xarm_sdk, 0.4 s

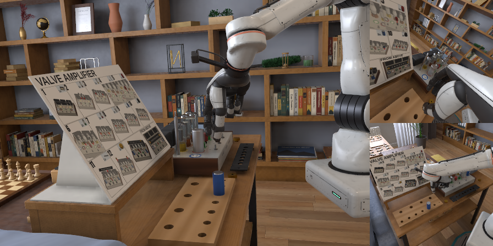R 515 50 947, 14 -1 -99, 0 -100 1, 36, tips 21 38 177, 34 96 178, 8 95 178, -14 57 94, -30 55 85. Base. Camera 700 1028 1178, -10 -98 -20, -99 12 -6
arm.set_servo_cartesian([515.4, 50.1, 947.4, 179.2, -7.9, 0.0])
arm.set_gripper_position(226)
arm.move_thumb(21.2, 37.8, 176.8)
arm.move_index(33.8, 95.7, 178.1)
arm.move_middle(8.5, 95.1, 178.0)
arm.move_ring(-13.8, 57.2, 93.9)
arm.move_little(-30.5, 55.4, 84.5)
base.move(0.0, 0.0, 0.0)

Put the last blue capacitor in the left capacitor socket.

arm.set_servo_cartesian([524.1, 114.4, 902.3, 180.0, -7.9, -0.5])
arm.set_gripper_position(225)
arm.move_thumb(21.3, 37.5, 176.8)
arm.move_index(33.7, 95.0, 178.1)
arm.move_middle(8.5, 95.2, 178.0)
arm.move_ring(-13.8, 57.1, 93.3)
arm.move_little(-30.3, 55.4, 84.6)
